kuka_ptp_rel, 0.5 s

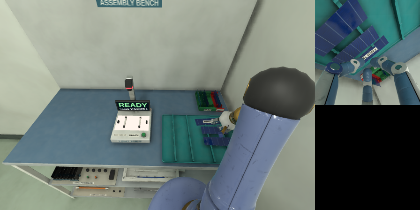R joints 16 21 -20 124 63 31 -109, 486 -176 114, 46 11 -88, 81 35 47, 14, tips 0 -15 147, 13 8 147, -13 7 147. Torso joints 571. Base. Head 0 46. Camera 21 151 737, 70 0 -72, 0 -100 0

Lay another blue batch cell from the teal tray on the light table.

PTP_REL {A1 11.02, A2 -2.10, A3 1.72, A4 16.68, A5 29.17, A6 3.11, A7 -23.03}
